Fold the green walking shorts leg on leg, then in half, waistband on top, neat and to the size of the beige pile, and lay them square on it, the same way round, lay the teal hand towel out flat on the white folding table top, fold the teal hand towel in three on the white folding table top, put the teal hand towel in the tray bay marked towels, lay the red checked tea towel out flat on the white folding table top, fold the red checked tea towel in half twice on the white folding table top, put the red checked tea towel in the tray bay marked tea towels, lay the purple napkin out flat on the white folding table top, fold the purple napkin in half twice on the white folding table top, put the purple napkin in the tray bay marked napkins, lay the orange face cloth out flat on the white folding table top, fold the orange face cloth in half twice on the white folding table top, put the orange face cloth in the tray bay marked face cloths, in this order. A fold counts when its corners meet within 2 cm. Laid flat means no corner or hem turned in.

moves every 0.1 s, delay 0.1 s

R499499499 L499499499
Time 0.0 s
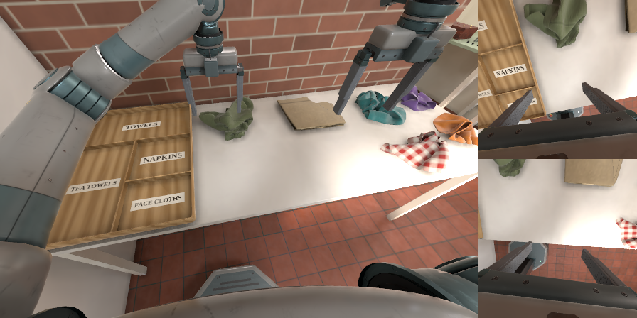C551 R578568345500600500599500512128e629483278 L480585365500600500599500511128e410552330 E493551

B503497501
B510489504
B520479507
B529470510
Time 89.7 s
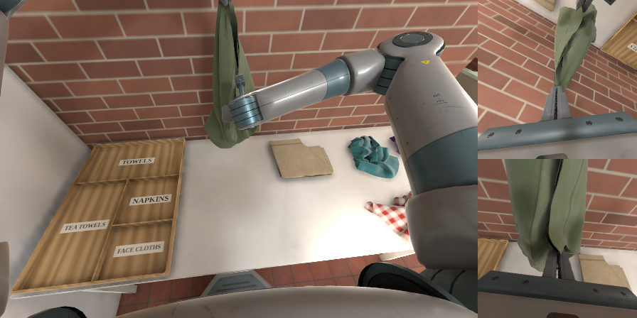C551 R501605388497562579600500504005e584540343 L489523402492571570423540451003e421500318 E493551

R518485481498487500500
R519485481498487500500e544488480
R519485481499487500500e544488479
R518486481499487500500
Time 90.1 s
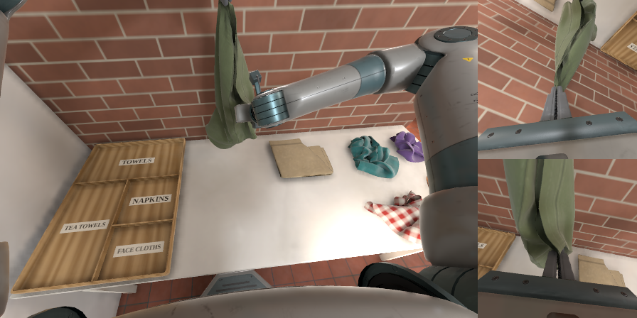C551 R508600382484563576598500520005e601535336 L489523402492571570423540451003e421500318 E493551

R517486481499488500500
R514488483499489500500
R511490486499491500500
R507492491
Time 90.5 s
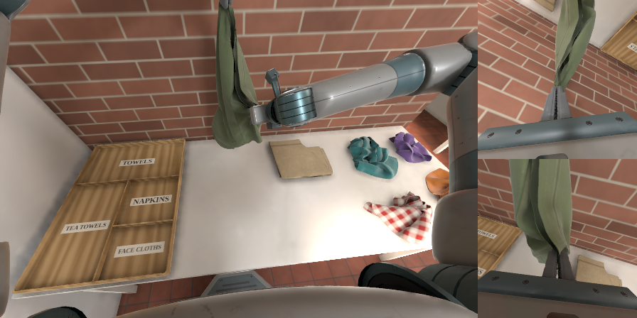C551 R513598378476564573595500531005e611535331 L489525402492571570423540451003e420501319 E493551

hold
hold
hold
hold
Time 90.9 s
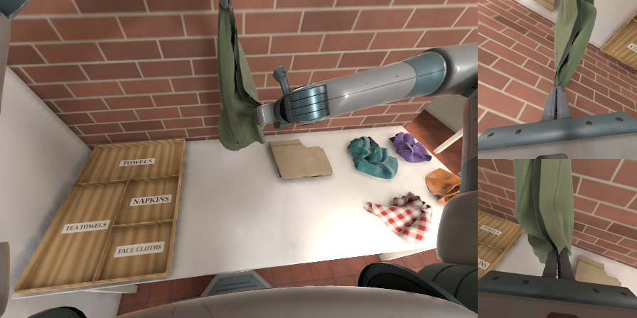C551 R514596376472564572593501536005e615534328 L489525402492571570423540451003e420501319 E493551

hold
hold
hold
hold
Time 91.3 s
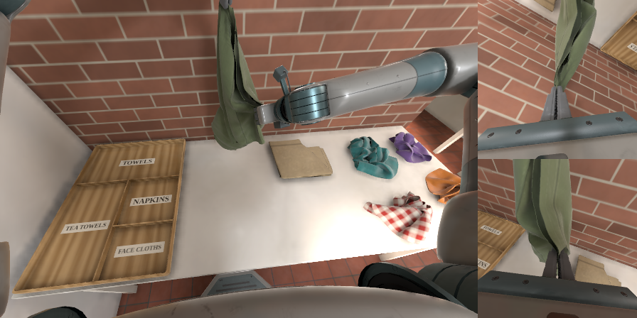C551 R515596376472564572593501536005e616534327 L489525402492571570423540451003e420501319 E493551

hold
hold
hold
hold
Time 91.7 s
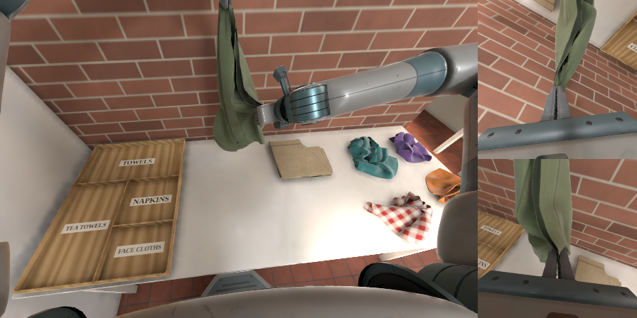C551 R515596376472564572593501536005e616534328 L489525402492571570423540451003e420501319 E493551

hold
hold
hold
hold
